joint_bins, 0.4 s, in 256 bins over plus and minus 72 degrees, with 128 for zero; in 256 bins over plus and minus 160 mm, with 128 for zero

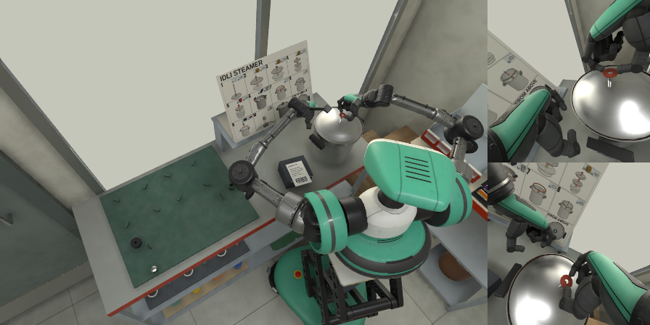R joints 100 48 -73 114 74 -78 58, 506 -78 246, -5 16 -99, 98 20 -2, 11, tips 17 29 106, 18 65 107, 6 44 68, -10 41 60, -21 40 55. L joints 89 44 -68 103 80 -67 34, 536 46 207, -11 -23 -97, -88 48 -1, 25, tips 16 -19 107, 16 -75 107, 6 -43 74, -10 -40 66, -21 -39 60. Torso joints 231. Base. Camera -258 520 1252, 53 -12 -84, -22 -98 0

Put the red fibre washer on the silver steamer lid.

127 128 127 128 127 129 128 23 128 128 128 128 128 128 128 128 128 128 128 128 128 128 128 128 128 128 128 128 128 128 67 128 128 128 128 128 128 128 128 128 128 128 128 128 128 128 128 128 128 128
